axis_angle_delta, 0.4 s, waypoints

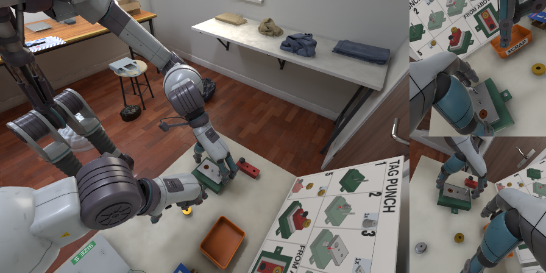R 620 -126 105, 0 0 -100, 62 79 0, 84, tips 22 -14 152, 22 127 154, 8 54 93. L 636 48 55, 3 -1 -100, -97 23 -3, 99, tips 21 2 153, 30 -117 155, 6 -118 155. Base. Camera 750 -295 607, -26 62 -74, 91 42 3

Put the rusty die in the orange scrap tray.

right position: 0.0 0.0 0.0; gripper: 8.4; thumb: -0.1 0.0 0.0; index: 0.0 0.2 0.0; middle: 0.0 0.0 0.1
left position: 0.1 0.0 -1.5; rotation: -0.13 0.36 -0.92 0.1; gripper: 9.9; index: 0.0 0.0 0.0; middle: 0.0 0.0 0.0
base: 0.0 0.0 0.0
